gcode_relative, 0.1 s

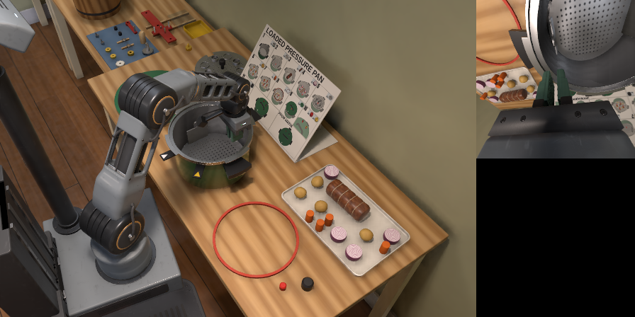R 464 237 211, 1 -2 -100, -18 98 -2, 10. Base. Camera 116 -653 1254, 24 59 -77, 93 -38 0

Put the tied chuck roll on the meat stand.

G91 G1 X0.5 Y-0.5 Z-0.2 A0.1 B0.1 C-0.2 S9.8
M100 (base) 14.1 -0.2 -2.4
